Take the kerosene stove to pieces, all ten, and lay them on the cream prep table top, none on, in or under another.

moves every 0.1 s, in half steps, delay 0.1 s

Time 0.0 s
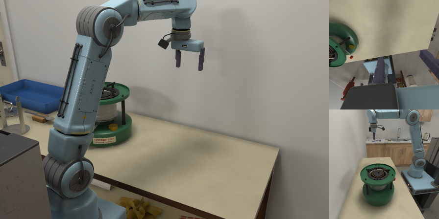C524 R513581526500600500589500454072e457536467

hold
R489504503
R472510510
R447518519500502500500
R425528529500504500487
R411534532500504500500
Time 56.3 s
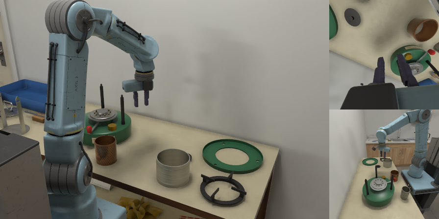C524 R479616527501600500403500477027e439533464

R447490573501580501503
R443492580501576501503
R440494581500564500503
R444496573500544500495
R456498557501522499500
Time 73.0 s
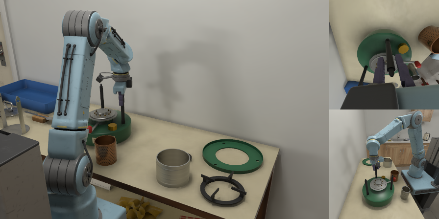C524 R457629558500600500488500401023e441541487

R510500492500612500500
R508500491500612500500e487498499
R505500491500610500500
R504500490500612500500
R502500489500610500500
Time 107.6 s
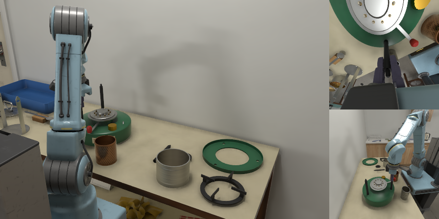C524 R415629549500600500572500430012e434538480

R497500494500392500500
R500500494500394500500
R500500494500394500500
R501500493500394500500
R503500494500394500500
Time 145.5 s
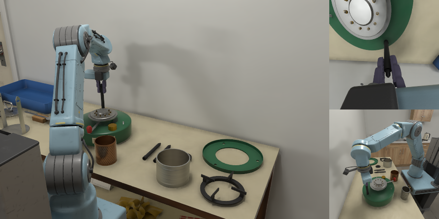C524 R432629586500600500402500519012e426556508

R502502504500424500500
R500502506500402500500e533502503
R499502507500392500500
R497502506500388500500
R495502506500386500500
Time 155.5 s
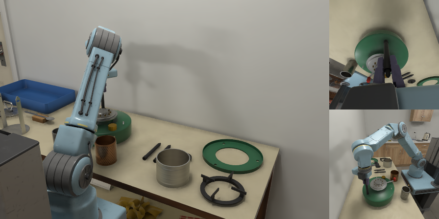C524 R430628586500600500579500562012e451559509

R504502496500398500500
R504502498500398500500
R504502498500398500500
R506502500500398500500
R504502501500398500500e523516505
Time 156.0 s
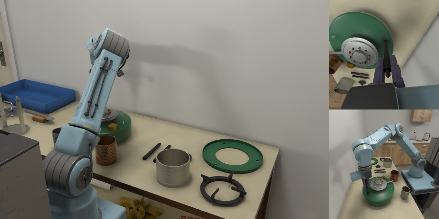C524 R431628585500600500484500599012e459562509

R504502501500398500500e539530511
R503504503500398500500e556546519
R503504503500396500500e562558524
R502502504499404501500e543548518
R502502504499414501500
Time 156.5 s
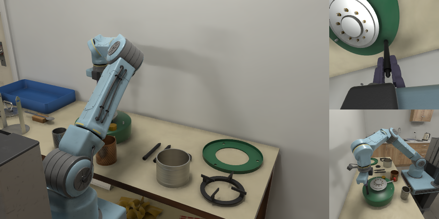C524 R432628586501600500414501551012e469570513

R500502503499442501500
R500502500499476501500
hold
hold
R504504498500500500514
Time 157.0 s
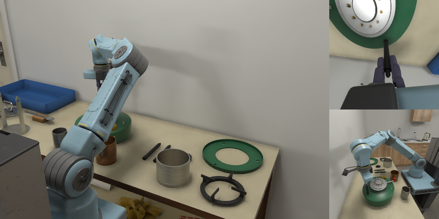C524 R433628586500600501400500509012e471573514

R508504497500506500511e510506501
R508504497499536501500e508504500
R503500494499568501500
R495498490500588500500e475466486
R495500490500596500500e451444477
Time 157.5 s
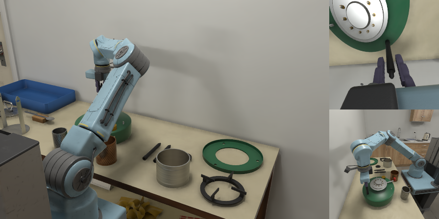C524 R433629585500600500414500550023e470571512

R493500493500600500500e435438476
R491498495500602500500e443454483
R490498496500604500500
R491500498500602500500
R492500500500602500500
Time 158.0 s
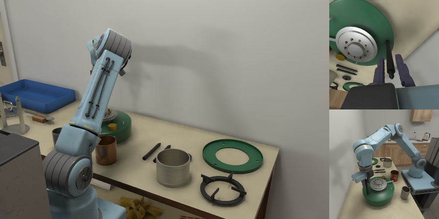C524 R431629584500600500482500598023e459561508

R490500502500602500500
R490498505500602500500
R490498505500604500500
R492500506500604500500
R495500509499606499500e479500505
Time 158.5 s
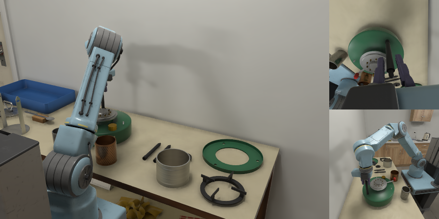C524 R429629585499600500572500570023e452558508

R496500510499606499500
R496502510500606500500
R496500510500606500500
R501500511500608500500
R503500511500608500500
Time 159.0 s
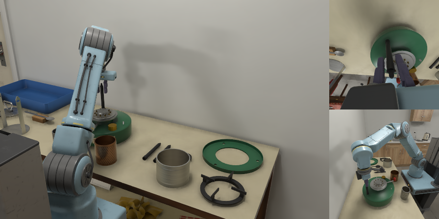C524 R428629587500600500597500477023e445558509

R506500508500610500500
R507498507500612500500
R509498505500612500500e485500502
R510500504500612500500
R513502501500612500500
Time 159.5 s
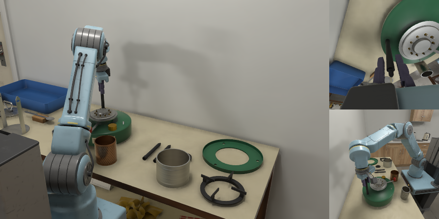C524 R430629589500600501528501404023e439558510

R511500499500612500500
R511500497500612500500
R510502495500612500500
R510502492500610500500
R508500491500612500500
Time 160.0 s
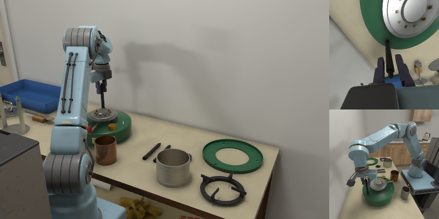C524 R433629588501600500423500436023e431557509

R505500491501612501500
R501500490501602501500e483494492
R501500490500590500492
R497498494500564500500
R491498498500528500477
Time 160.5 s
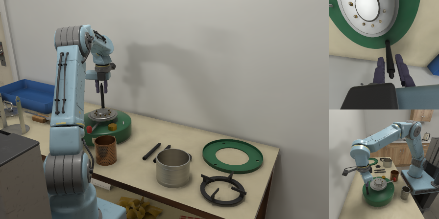C524 R433629586500600500402500517016e426556508

R494500500
hold
R500500500
R500500500
R500500500500478500500
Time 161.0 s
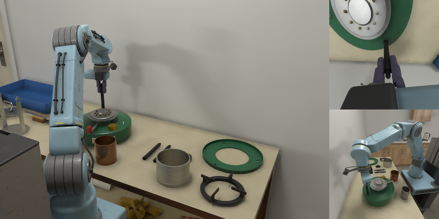C524 R432629586500600500402500520012e425556508

R500500503500444500500
R499500504500416500500
R497500506500398500500
R497500506500390500500
R496500504500388500500
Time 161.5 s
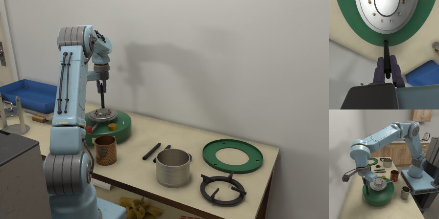C524 R432629587500600500411500454012e429556508

R496500504500390500500
R494500503500388500500
R493500502500388500500e530502503
R494502500500388500500
R493502499500388500500
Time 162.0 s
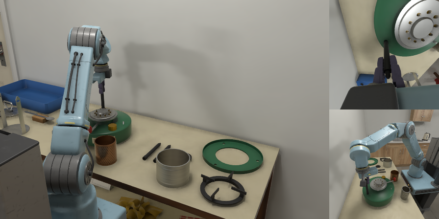C524 R431629588500600500496500400012e436557509

R494502497500388500500
R493502496500390500500
R496502496500392500500
R497502494500392500500
R497500494500392500500
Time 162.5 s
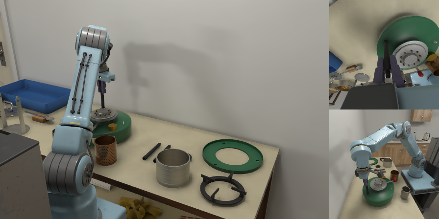C524 R430629587500600500585500447012e442558509

R498500493500394500500e528504499
R500500494500394500500
R501500493500394500500
R503500494500392500500
R503502494500392500500
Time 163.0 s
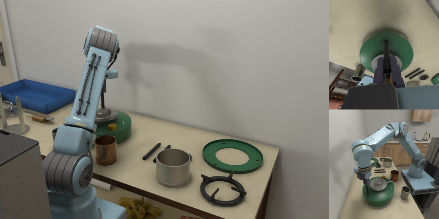C524 R430629586500600500590500543012e449559509

R505502494500394500500
R504502496500396500500
R506502497500398500500e528510502
R507502498500398500500
R507502498500400500500
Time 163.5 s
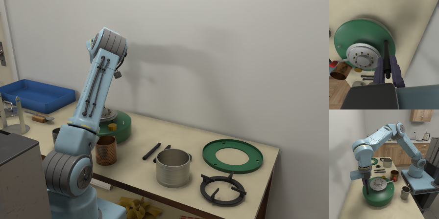C524 R431629585500600500504500600012e457561509

R506502500500400500500
R507502501500398500500
R506502503500396500500e532524510
R504502504500394500500e553544519
R504502504500396500500e560558523
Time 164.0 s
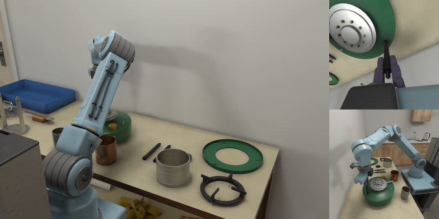C524 R432629585500600500426500567012e461564510

R502502504500406500500e543546518
R500502503499426501500
R500502503499458501500
hold
hold
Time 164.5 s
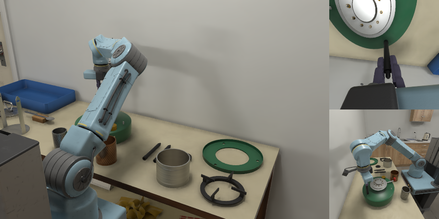C524 R433629586500600500400500509012e470573514

R503502500500500500515e507506501
R507502498499506499511e511510502
R506500497493528502500e503510506
R501498496489552503500
R498498493483570506500
